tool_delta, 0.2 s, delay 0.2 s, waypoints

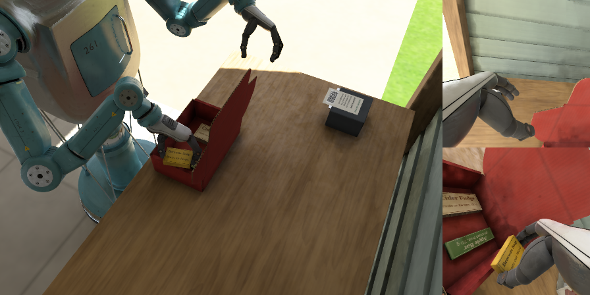R -119 784 532, -4 97 -22, 99 0 -16, 70, tips 16 5 124, 21 90 126, 4 90 125. L 105 665 800, -14 67 -73, -98 0 19, 66, tips 15 -6 124, 21 -87 125, 4 -88 125. Base. Camera 1689, 0 81 58, 100 0 0

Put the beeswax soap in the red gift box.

R534507492503500513486t501517499i500490500m500493499 L500500500499500501500t500500500i500500500m500500500 B500500500
